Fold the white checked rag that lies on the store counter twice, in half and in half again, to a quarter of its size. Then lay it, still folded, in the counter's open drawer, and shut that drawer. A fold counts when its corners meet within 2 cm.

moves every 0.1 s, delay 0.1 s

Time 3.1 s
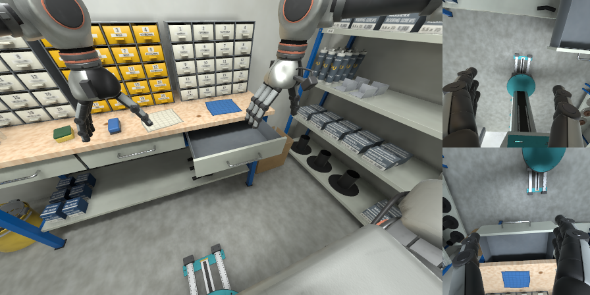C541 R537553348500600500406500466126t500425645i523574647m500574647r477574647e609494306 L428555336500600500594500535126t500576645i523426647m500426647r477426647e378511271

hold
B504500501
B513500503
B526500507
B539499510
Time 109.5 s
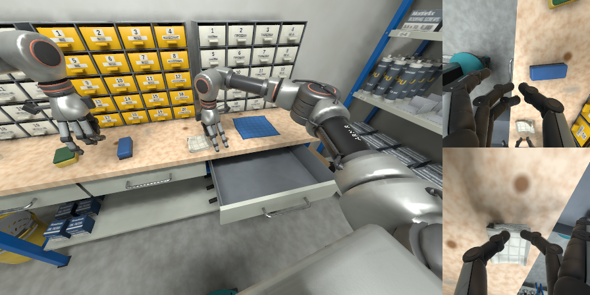C541 R485600383497600504555505417017t500480645i523599633m500515646r477601630e564546350 L397572344500600500476500597007t500513645i523449647m500489647r477502639e371513265

R502518498499500500500
R502516498
R501510499
Ri500503498
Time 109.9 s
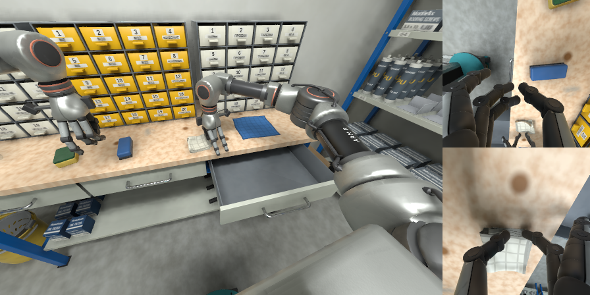C541 R486605382497600504555505417019t500481645i523598633m500517647r477603629e565549350 L397572344500600500476500597007t500513645i523449647m500489647r477502639e371513265

hold
Ri500504496
Ri500503497
Rt500494500
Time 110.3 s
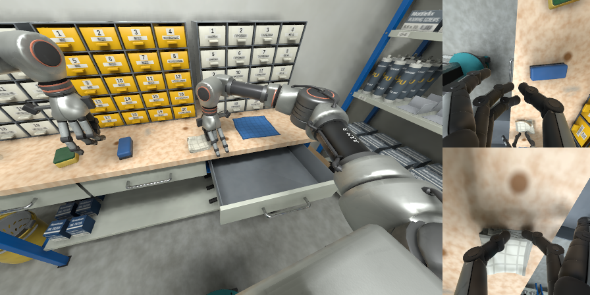C541 R486606382497600504555505417018t500481645i523601631m500517646r477603629e565549350 L397572344500600500476500597007t500513645i523449647m500489647r477502639e371513265

hold
Rt500493501
Rt500493501
R500502501t500492501
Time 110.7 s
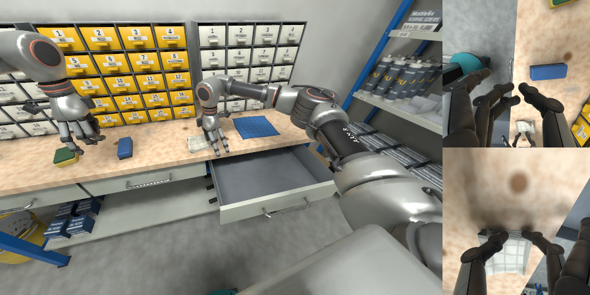C541 R486606382497600504555505417021t500477644i523602629m500516646r477603629e565549350 L397572344500600500476500597007t500513645i523449647m500489647r477502639e371513265

hold
Rt500493501
Rt500494500
hold
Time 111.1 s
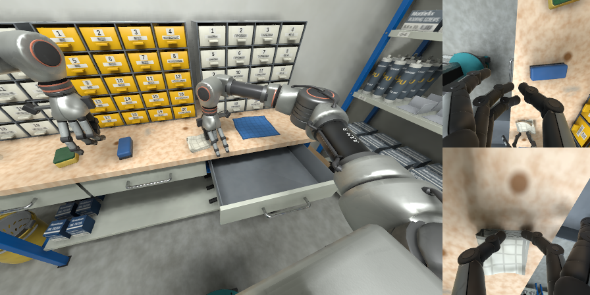C541 R486606382497600504555505417026t500472645i523602629m500516646r477603629e565549350 L397572344500600500476500597007t500513645i523449647m500489647r477502639e371513265

hold
hold
hold
R500496501
R498489502
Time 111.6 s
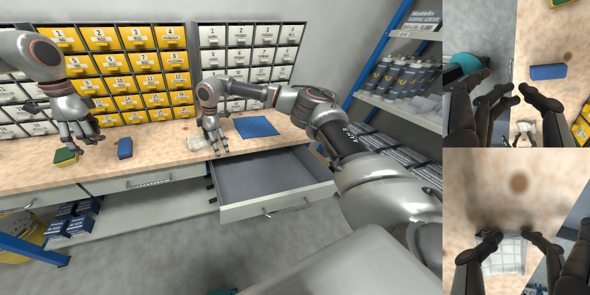C541 R486606382497600504555505417030t500468645i523602629m500516646r477603629e565549350 L397572344500600500476500597007t500513645i523449647m500489647r477502639e371513265

R494483506
R491482509
R493489506
hold
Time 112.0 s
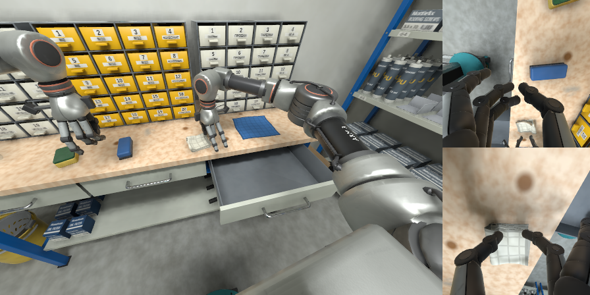C541 R484599385497600503555505417032t500468645i523602629m500517647r477603629e561547350 L397572344500600500476500597007t500513645i523449647m500489647r477502639e371513265

hold
hold
R503504497501506500500t500503500
R506508495502511501500t500509500
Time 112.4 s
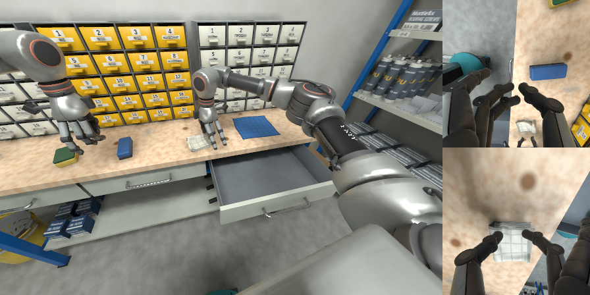C541 R483599385497600504555505417032t500468645i523602629m500517647r477603629e561546350 L397572344500600500476500597007t500513645i523449647m500489647r477502639e371513265

R505506496502508501500t500511500
Rt500505500m500499500
R500500500500501500500i500499501m500494498r500498502
Rt500501500i500501500m500501500r500499500
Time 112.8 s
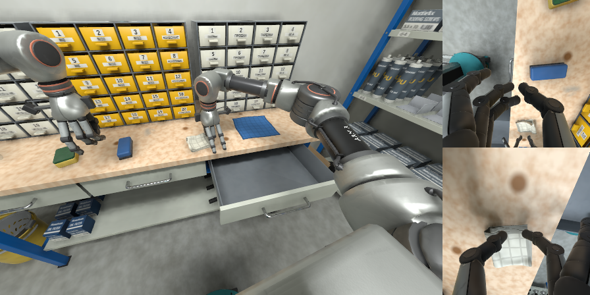C541 R485601384497600506546507411023t500476645i523602629m500517647r477603629e564547350 L397572344500600500476500597007t500513645i523449647m500489647r477502639e371513265

Rt500504500m500502500r500500499
R500501500m500503501r500501499
R500506500t500502500
R499512500500499500500t500502499i500499500m500495498r500500501
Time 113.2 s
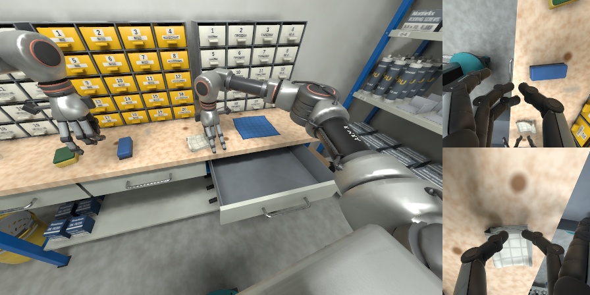C541 R485601384497600506545507411021t500478645i523602630m500517646r477602629e564547350 L397572344500600500476500597007t500513645i523449647m500489647r477502639e371513265

R499512500t500501500i500501499m500501500r500500501
R500508500t500502500m500497499r500499501
Rt500505499i500501499m500493498r500497502
Rt500509497i500496503m500487495r500494505
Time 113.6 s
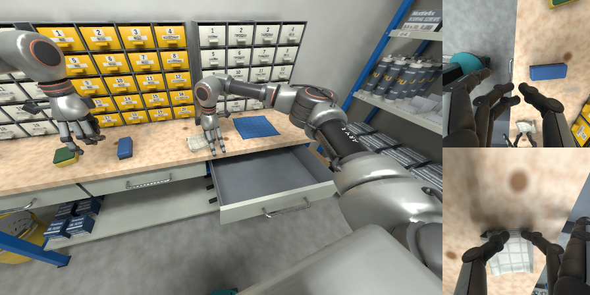C541 R485605384497600506546507412018t500480644i523600632m500515645r477602630e564549350 L397572344500600500476500597007t500513645i523449647m500489647r477502639e371513265

Ri500493505m500489496r500493506
R500501501t500504499i500494505m500496499r500494504
Rt500495503i500509493m500512505r500507494
Rt500494503r500509492
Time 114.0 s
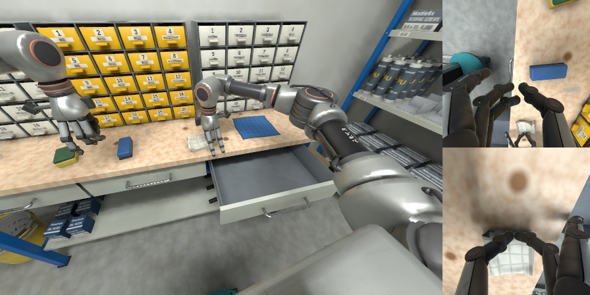C541 R485606384497600506546507412000t500487642i523591639m500504642r477593637e564549350 L397572344500600500476500597007t500513645i523449647m500489647r477502639e371513265

R500495500t500493502i500508493m500512503r500509492
R500490500t500493502i500504496m500509502
R498488501t500496501i500504496m500505501
R497488502t500498500i500502498m500502500
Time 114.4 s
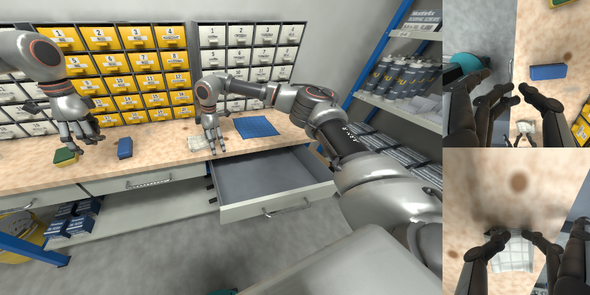C541 R485604384497600506546507412019t500481645i523598633m500518646r477601630e564548350 L397572344500600500476500597007t500513645i523449647m500489647r477502639e371513265

R498492501
hold
Rt500501500i500502498
hold
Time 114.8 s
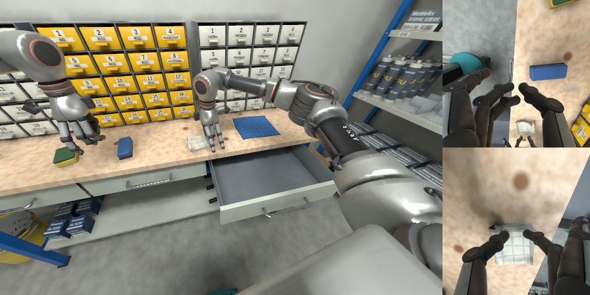C541 R484600384497600506546507412023t500479645i523596635m500519646r477602629e563547350 L397572344500600500476500597007t500513645i523449647m500489647r477502639e371513265

Rt500502500i500508493m500497500
hold
Rt500501500
hold
hold
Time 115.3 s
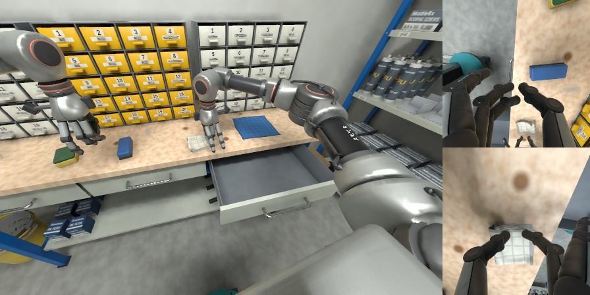C541 R484600384497600506546507412019t500480645i523602630m500517646r477602629e563547350 L397572344500600500476500597007t500513645i523449647m500489647r477502639e371513265

hold
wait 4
R501507500
R502514499500501499500
R502513499
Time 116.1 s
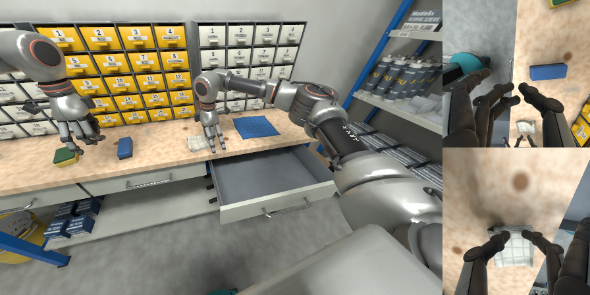C541 R485603384497600506546507411018t500480645i523603629m500517646r477602629e563548350 L397572344500600500476500597007t500513645i523449647m500489647r477502639e371513265

R500508500
R500504500
hold
hold
hold
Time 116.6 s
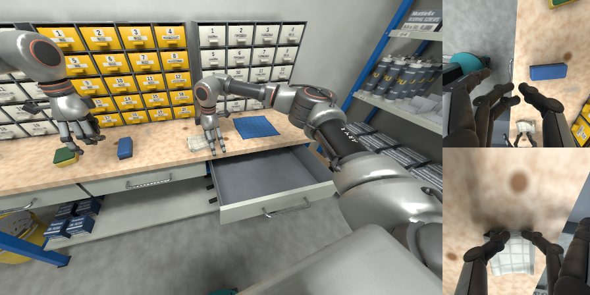C541 R485605384497600506545507411018t500481645i523603629m500516646r477602629e563549350 L397572344500600500476500597007t500513645i523449647m500489647r477502639e371513265

hold
Rt500494500
hold
Rt500494500
Rt500494500
Rt500494500
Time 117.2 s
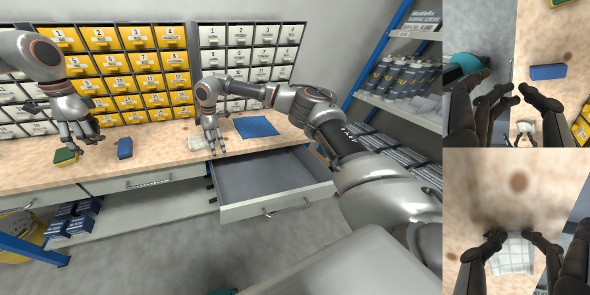C541 R485605384497600506545507411023t500475645i523603629m500516646r477602629e563549350 L397572344500600500476500597007t500513645i523449647m500489647r477502639e371513265

Rt500494500
hold
hold
hold
hold
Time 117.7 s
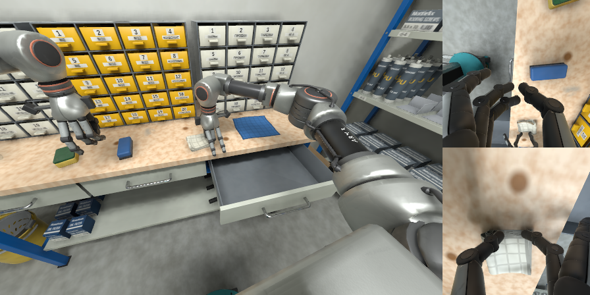C541 R485605384497600506545507411029t500469645i523603629m500516646r477602629e563549350 L397572344500600500476500597007t500513645i523449647m500489647r477502639e371513265

R500490500
R500481500
R500485500
hold
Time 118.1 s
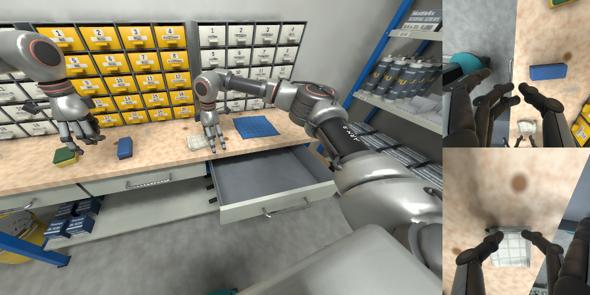C541 R485600384497600506545507411030t500469645i523603629m500516646r477602629e563547350 L397572344500600500476500597007t500513645i523449647m500489647r477502639e371513265

hold
hold
hold
R494494502t500504500i500500499m500506500
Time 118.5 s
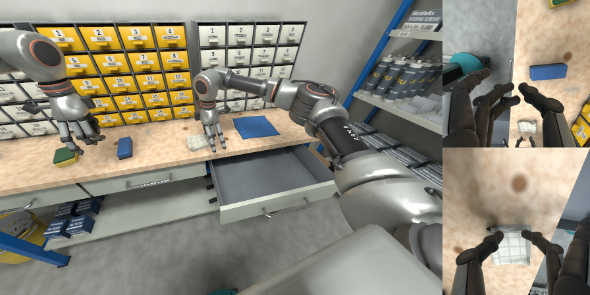C541 R485600384497600506545507411030t500469645i523603629m500516646r477602629e563546350 L397572344500600500476500597007t500513645i523449647m500489647r477502639e371513265

R488490505t500505500
R483492507499502499500t500505500
R481497508497503499500t500505500i500502498
R480500509497503499500t500502499m500496499
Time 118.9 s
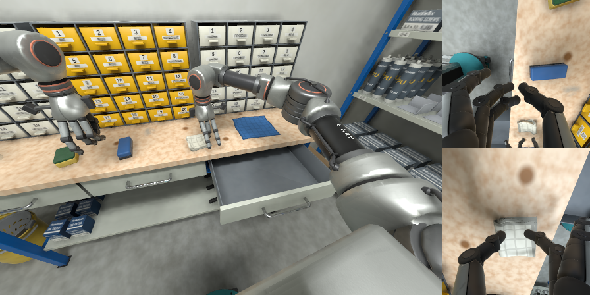C541 R479597386498600505544505410031t500473645i523599632m500522646r477602629e557545350 L397572344500600500476500597007t500513645i523449647m500489647r477502639e371513265

R480501509498502499500t500502500m500500501
R480500509498502499500t500503499m500497499
R481500508498503499500t500501500i500503498m500502500
R488501505
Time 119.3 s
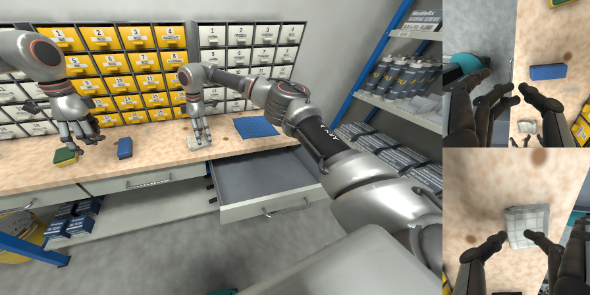C541 R470597390500600500540500409026t500476644i523599632m500520646r477602629e543545349 L397572344500600500476500597007t500513645i523449647m500489647r477502639e371513265

Ri500504497m500502501
hold
hold
R501509502501498501500
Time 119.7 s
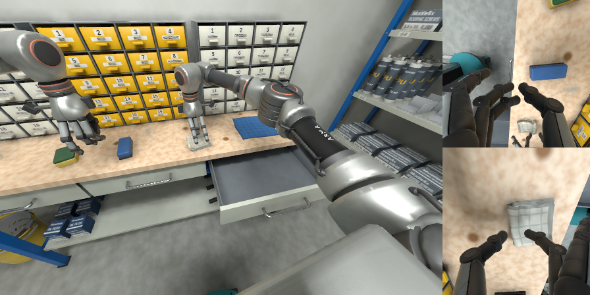C541 R468597391500600500539500408028t500476644i523602630m500522647r477602629e538545348 L397572344500600500476500597007t500513645i523449647m500489647r477502639e371513265

R502519503501496501500
R502519503
R501514501
R500507500
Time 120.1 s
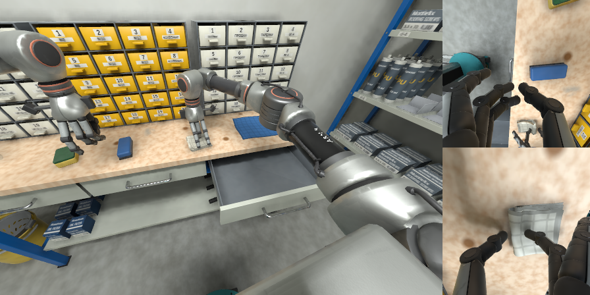C541 R469604392499600500543501410028t500476644i523601630m500522647r477602629e540549348 L397572344500600500476500597007t500513645i523449647m500489647r477502639e371513265

R500502500
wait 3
R500501500
hold
R500502500
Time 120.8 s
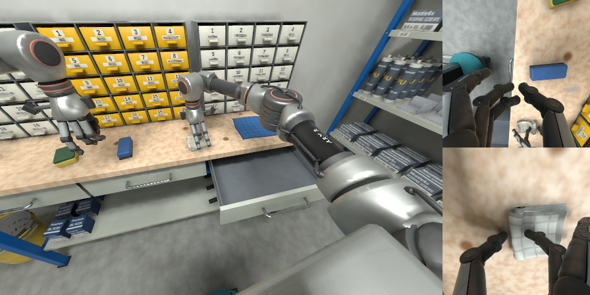C541 R469605392499600501543501410028t500476644i523601630m500522647r477602629e540550348 L397572344500600500476500597007t500513645i523449647m500489647r477502639e371513265

hold
R500502500m500501500
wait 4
R500503500
Rm500502501
hold
hold
Rt500503500m500498501
R500503500t500504501m500497501
R501503499m500497501
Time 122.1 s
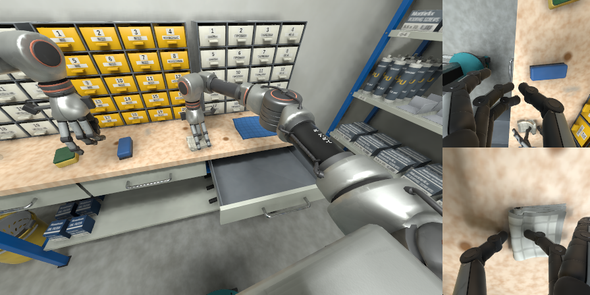C541 R469606392499600500543501410024t500478645i523601630m500519646r477602629e540550349 L397572344500600500476500597007t500513645i523449647m500489647r477502639e371513265

R501503498t500504500m500496500
R501503498t500505500m500497501
R501503498t500506500m500497501
R501503498m500497501
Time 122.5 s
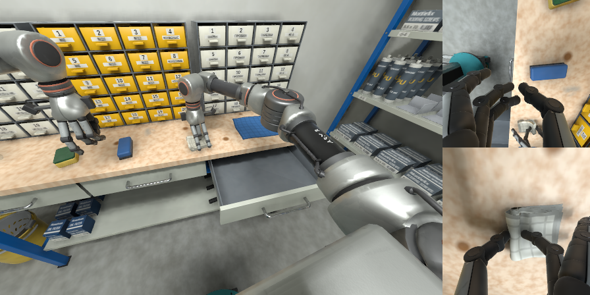C541 R470606391499600500543501410015t500481645i523601630m500515646r477602629e541550349 L397572344500600500476500597007t500513645i523449647m500489647r477502639e371513265

R501503498t500505500m500497501
R501503499t500506500m500497501
R501503499t500506500m500498501
R501503499t500506500m500497501
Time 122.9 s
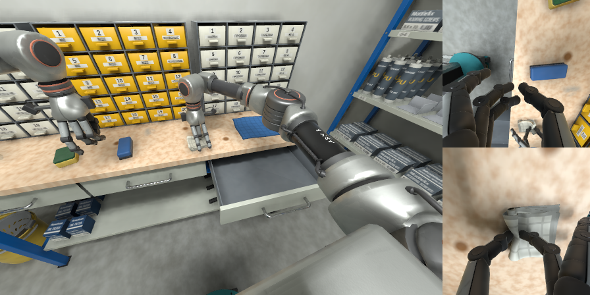C541 R470606390499600501543501410005t500487645i523601630m500510646r477602629e542550349 L397572344500600500476500597007t500513645i523449647m500489647r477502639e371513265

Rt500506499m500497501
Rt500507499m500497501
R500504500t500504498i500501499m500498499
Rt500509496i500499500m500492497r500499501
Rt500513494i500496503m500486494r500497503
Rt500514494i500494505m500484493r500494505
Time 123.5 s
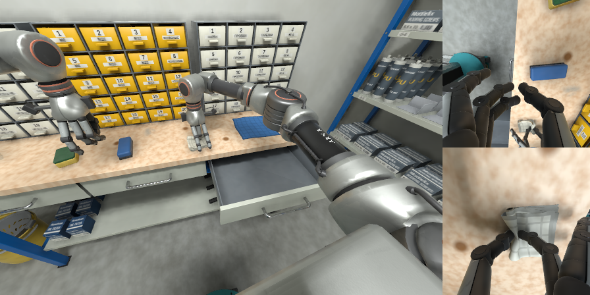C541 R470606390499600501543501410002t500489646i523600631m500509646r477602629e543550349 L397572344500600500476500597007t500513645i523449647m500489647r477502639e371513265

Ri500494504r500494505
Ri500496503r500494505
Ri500497502r500494505
Rr500493505
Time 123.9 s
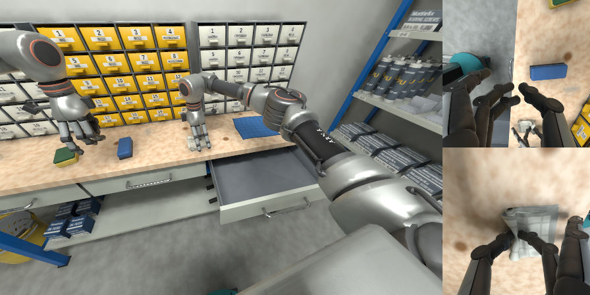C541 R470606390499600501543501410001t500489646i523590640m500509646r477595635e543550349 L397572344500600500476500597007t500513645i523449647m500489647r477502639e371513265

R500499500i500499500r500493504
R501487497r500493504
R502473493r500493504
R503465488500502500500r500493504
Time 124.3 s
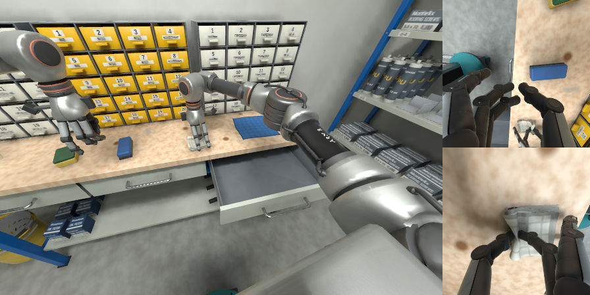C541 R470603389499600501543501410001t500490646i523585642m500509646r477588640e544549349 L397572344500600500476500597007t500513645i523449647m500489647r477502639e371513265

R504464483499506500500r500493504
R508468477497511501500r500494503
R512475473496515501500
R515485475496517501500
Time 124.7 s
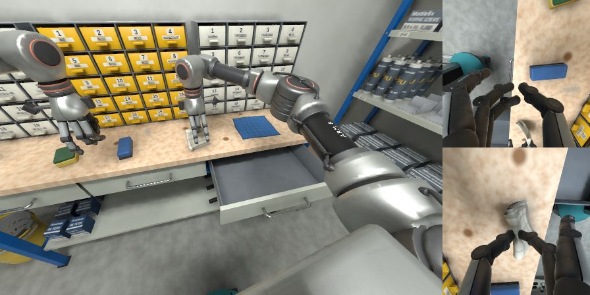C541 R473588382498600500534500406001t500490646i523583643m500509646r477580644e549541349 L397572344500600500476500597007t500513645i523449647m500489647r477502639e371513265

R516493479495517502500
R517500482495518502500
R519503482495518502500
R520503482494517502500
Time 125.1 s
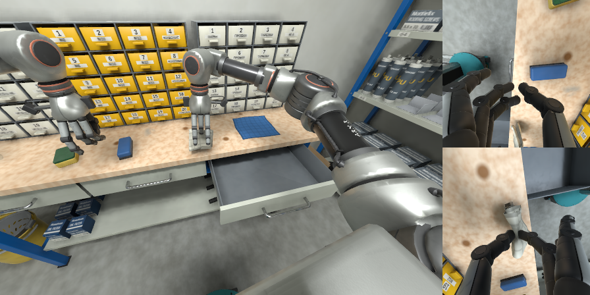C541 R479584372495600495508495400001t500490646i523583643m500509646r477578645e560541349 L397572344500600500476500597007t500513645i523449647m500489647r477502639e371513265

R521503482494517502500
R521504481495518502500
R521504481495518502500
R520503482495517502500
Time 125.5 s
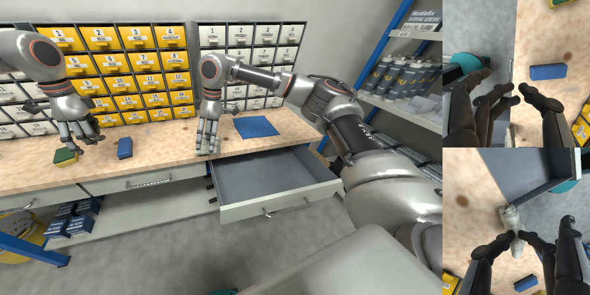C541 R488586363489599490482488402001t500490646i523583643m500509646r477578645e573544348 L397572344500600500476500597007t500513645i523449647m500489647r477502639e371513265

R520503481495517502500
R520504481495517502500
R521504482495517502500
R521504483495517502500
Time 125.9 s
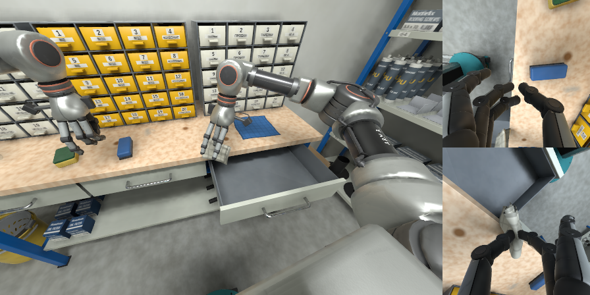C541 R497587355483598487457481412001t500490646i523583643m500509646r477578645e587547345 L397572344500600500476500597007t500513645i523449647m500489647r477502639e371513265

R520505484495517502500
R520507486495517502500
R520511488494517503500
R523519493494517504500
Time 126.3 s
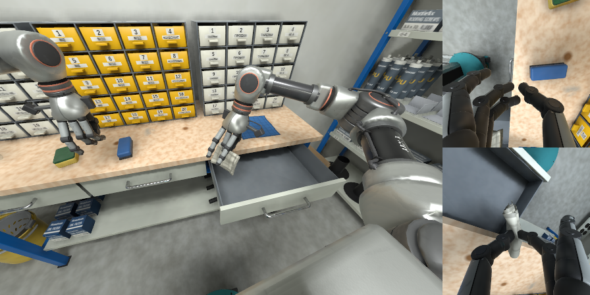C541 R506589348476596486436474428001t500490646i523583643m500509646r477578645e600550340 L397572344500600500476500597007t500513645i523449647m500489647r477502639e371513265

R527526497494516504500
R528532501494516505500
R528536505494516505500e534511473
R527538506494516505500
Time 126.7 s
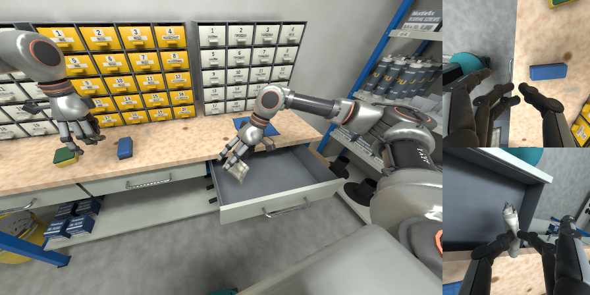C541 R517600346466593485422464449001t500490646i523583643m500509646r477578645e615556330 L397572344500600500476500597007t500513645i523449647m500489647r477502639e371513265

R527537506495516505500
R529535506495515505500
R530530507496513505500
R531524508497507505500
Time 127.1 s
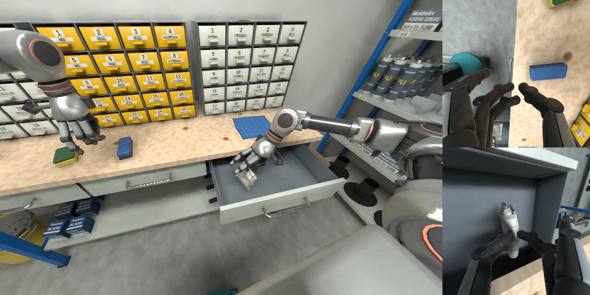C541 R529616349456589487416454472001t500490646i523583643m500509646r477578645e628560318 L397572344500600500476500597007t500513645i523449647m500489647r477502639e371513265

R532519508498502505500
R533516508499501505500
R533515508499500505500
R531515508500500501500
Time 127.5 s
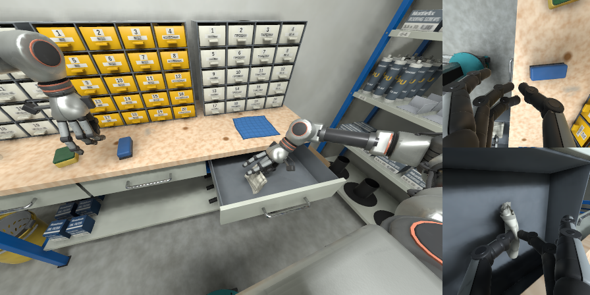C541 R543625352448585487418447480001t500490646i523583643m500509646r477578645e636561308 L397572344500600500476500597007t500513645i523449647m500489647r477502639e371513265

R528516507501500496500
R526517506502500494500
R526517507502500493500
R524514506502500491500
